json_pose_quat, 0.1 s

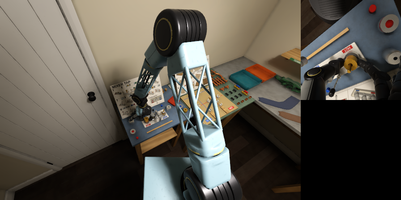R 515 244 65, -1 -11 -99, 15 98 -11, 32, tips 0 -29 176, 30 124 157, 0 27 180, -30 125 157. Base. Camera 17 205 907, 64 1 -77, 1 -100 0
{"arm": {"position": [0.515, 0.244, 0.065], "rotation": [0.001, -0.073, -0.996, 0.057], "gripper": 0.032, "thumb": [0.000, -0.029, 0.176], "index": [0.030, 0.124, 0.157], "middle": [0.000, 0.027, 0.180], "ring": [-0.030, 0.125, 0.157]}, "base": [0.000, 0.000, 0.000]}

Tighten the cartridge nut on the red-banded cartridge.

{"arm": {"position": [0.516, 0.243, 0.065], "rotation": [0.005, -0.310, -0.950, 0.020], "gripper": 0.017, "thumb": [0.000, -0.018, 0.172], "middle": [0.000, 0.016, 0.177]}}
